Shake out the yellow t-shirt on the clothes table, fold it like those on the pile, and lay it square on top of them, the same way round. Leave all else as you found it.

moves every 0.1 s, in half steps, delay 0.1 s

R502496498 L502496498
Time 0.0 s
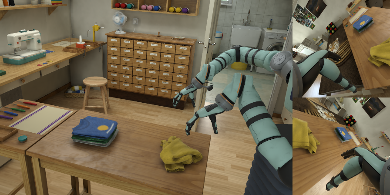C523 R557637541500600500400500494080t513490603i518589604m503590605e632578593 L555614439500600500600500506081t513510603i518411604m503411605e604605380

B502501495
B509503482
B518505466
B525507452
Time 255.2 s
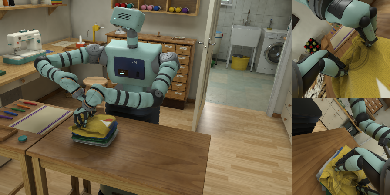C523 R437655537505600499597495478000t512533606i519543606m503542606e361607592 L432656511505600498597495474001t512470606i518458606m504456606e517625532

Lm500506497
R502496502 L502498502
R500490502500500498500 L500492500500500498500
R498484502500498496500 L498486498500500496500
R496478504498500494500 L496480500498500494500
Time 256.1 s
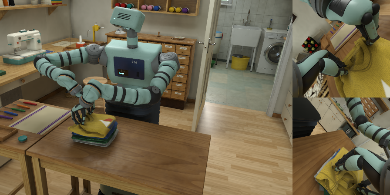C523 R436651538510599498597490478000t512533606i519543606m503542606e359606595 L431652511510599497596490475000t513469606i519457606m503457606e514620532

R502498500
hold
hold
hold
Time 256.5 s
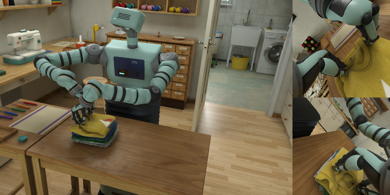C523 R436651538510599498597490478000t512533606i519543606m503542606e359606595 L431652511510599498596490475000t513469606i519457606m504457606e514620532

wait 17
R502496502 L502496502
R498494504500500496500 L496492500498496496500
R492492506498500492500 L488488497496494494500
R486492507496500492500 L482490497496496492500
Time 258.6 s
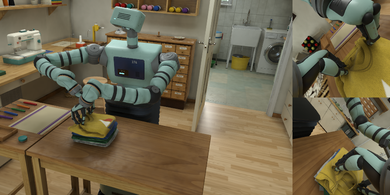C523 R436650538512599498597488478000t512533606i519543606m503542606e359606597 L430651510512599497596487477000t513469606i519457606m504457606e511618532

R486494509496500492500 L482494497498498492500
R486500507498500492500 L484498497498500492500
R488504505498500492500 L486502497496500492500
R492508506498500492500 L488508497496500494500
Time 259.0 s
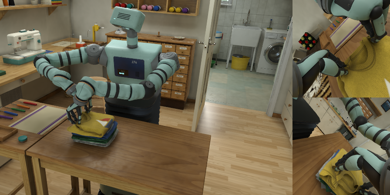C523 R432650539519598496596481478000t512533606i519543606m503542606e357608601 L426651509519598496596481478000t513469606i519457606m504457606e504614534

R494510506 L492510500498500496500
R496510504500500498500 L498510502
R500508502 L500510504
R502504502
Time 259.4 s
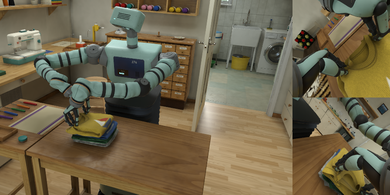C523 R430653540522597495595477479000t512533606i519543606m503542606e356610603 L424654508522597495595478478000t513469606i519457606m504457606e501613536

hold
hold
hold
R502498500m501493497 L504496500
Rt501512496i498495498m500499498 Lt501489496i499504498m500500498
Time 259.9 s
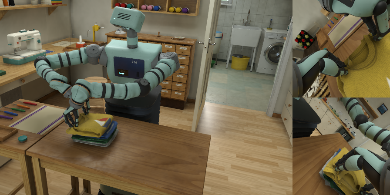C523 R430653540522597495595478479000t512533606i519543606m503542606e356611603 L424655508522598495595478478000t513469606i519457606m504457606e500613536

R500496502t500496499i499508500m500510500 L504494502498500498500t500502498i499491500m500490499
R500494502t501487499i500515501m500514500 L502492502t500512499i500485501m500485500
R500492502t501483498i500519500m500517499 L500492504500500500500t500514499i499483499m500485500
R500490502i499512499 L502490504m500491500
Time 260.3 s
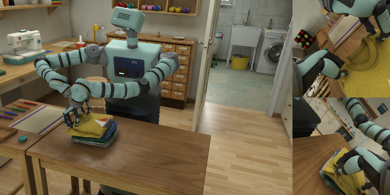C523 R430653540522597495595478479019t513524605i518556607m503555606e356610604 L424654508523597495595477478021t513477605i518444606m503443605e500613537

R500488502t500493499m500506499 L502488504t500505500i500495499
R500486502t500498500i500500499m500501500 L502486502
R502482502 L502482502
R502478502 L504480502
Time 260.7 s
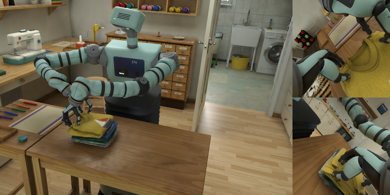C523 R429650540522597495595478479031t513518604i518561605m503561605e356609604 L423651508522597495595477478031t513483605i518439605m503439605e499611536

R502484502 L504484504
hold
hold
hold
R502488504 L504486500
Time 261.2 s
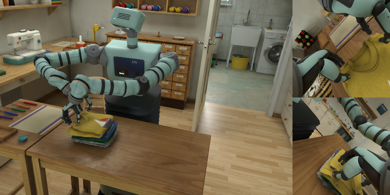C523 R429649540522597495595478479030t513518604i518561605m503560605e356608604 L423650509522597495595477478031t513483605i518439605m503439605e500611536

R500478506 L508474498500500502500
R497468510500500498500 L512462497
R495460514 L518450495502500504500
R493456518500500498500 L526440493
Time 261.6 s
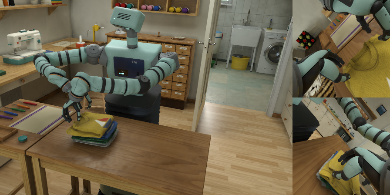C523 R429644541523597495595477479030t513518604i518561605m503560605e354605606 L424644508521598495595478478031t513483605i518439605m503439605e502608534

R491458522498500498500 L535438488500502502500
R489462525498500498500 L545440484500502502500
R488466529500500498500 L555444481
R488470529 L561450479502502502500
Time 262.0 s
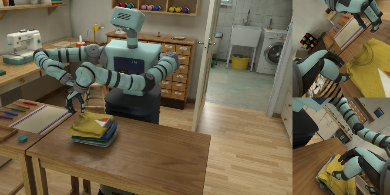C523 R426635546524597494594475479030t513518604i518561605m503560605e352599613 L432631504519598495595480478031t513482605i518439605m503439605e509603530

R488474529500500498500 L563456479
R488476529 L565462477
R488478531e496476532 L565468479
R491482528e499474526 L561474481
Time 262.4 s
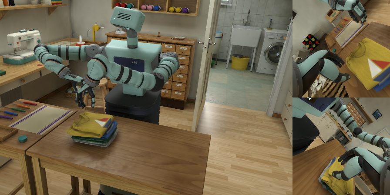C523 R423630552525597494594474478030t513518604i518561605m503560605e351593621 L446622499518598495595481477031t513482605i518439605m503439605e520601526

R493484524 L555480485
R495488518 L541486488
R497494514 L526492491
L514494497
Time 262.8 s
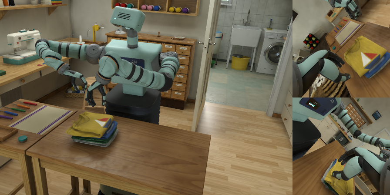C523 R421628557525597494594474478030t513518604i518561605m503560605e351589625 L456619496518598495595481477031t513482605i518439605m503439605e527600525

hold
R502496502
hold
L504498504t500501500i500499500m500499500
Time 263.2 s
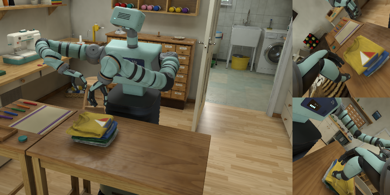C523 R420628557525597494594474478030t513518604i518561605m503560605e351589626 L457619495518598496595481477031t513482605i518439605m503439605e527600525

L506502508
L507506512500500502500m500499500
L509514518
L511520525502498504500
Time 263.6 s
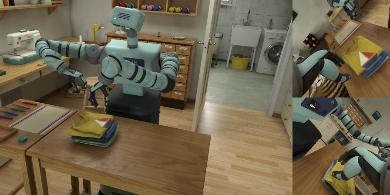C523 R420628557525597494594474478030t513518604i518561605m503560605e351589626 L458621498518598495595482477032t513483605i518438605m503438605e530603524

L514528531502498504500
L514534535502498504500
L514540535502500504500
L514542533502500506500
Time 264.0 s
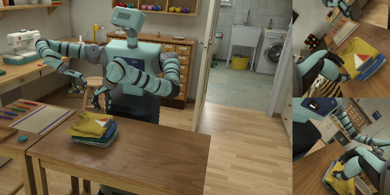C523 R421628557525597494594474478030t513518604i518561605m503560605e351589626 L460629505514599496596485478032t513483605i518438605m503438605e537611525

L512542531502498506500
L513544529502498504500
L513546529502500504500
L511548527
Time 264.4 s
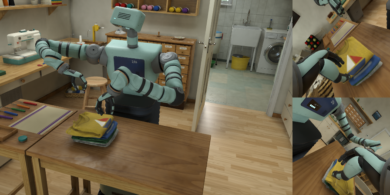C523 R420628557525597494594474478030t513518604i518561605m503560605e351589626 L462639511511599497597489478032t513483605i518438605m503438605e543621527

L507550520502500504500
L505548514e505548518
L504542506
L502534502
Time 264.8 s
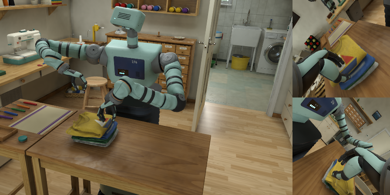C523 R421628557525597494594474478030t513518604i518561605m503560605e351589626 L463650514509600498597491478032t513483605i518438605m503438605e545630531

L502524502
L502516502
L502514502
L504514500
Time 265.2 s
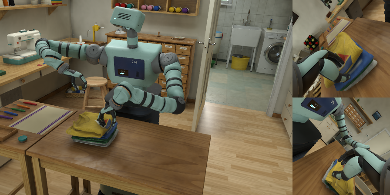C523 R420628557525597494594474478030t513518604i518561605m503560605e351589626 L463655514509600498597491478032t513483605i518439605m503438605e545633532

L504508500i499499500
Lm500499501
L504506500
Li500498501m500498501
hold
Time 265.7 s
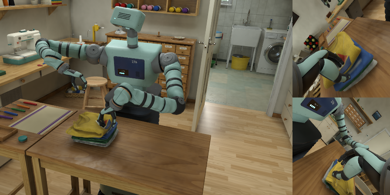C523 R420628558525597494594474478030t513518604i518561605m503560605e351589625 L463656514508600498597492478032t513483605i517439605m503439605e545634533

hold
L504508500504502508500t500494500i500504501m500504501
L502512498505502514500i500504500
L502510498503500512500i500505500m500504501
L502510500504500508500t500495500i500506500m500504500
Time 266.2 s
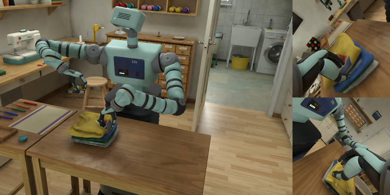C523 R420628558525597494594474478030t513518604i518561605m503560605e351589625 L462656514500600500597500477024t513479605i518442605m503442605e547637535

L500510502502500504500t500496500m500504500
L498508502t500496500i500505500m500504501
L498508502500500500500t500495500i500506500m500504501
L498508500500500502500t500495500i500505500m500504501
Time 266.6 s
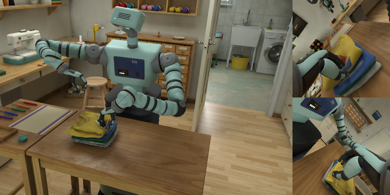C523 R420628558525597494594474478030t513518604i518561605m503560605e351590625 L461656514496600501597504477014t513474605i518448605m503447605e546638535

L500508500t500495500i500505500m500504501
L500508502t500494500i500506500m500504501
L498508502502500500500t500493499i500506500m500505500
L498510500502500502500t500492499i500507499m500505500
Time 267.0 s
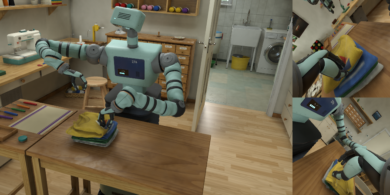C523 R421628558525597494594474478030t513518604i518561605m503560605e351589625 L460656515494600501597506477006t513471606i518453606m503453605e546639536

L500510500t499492499i500507498m500505500
Lt499497499i500502499m500505500
Lt500492498i500504499m500501500
L502508500t501486496i499508498m501502499
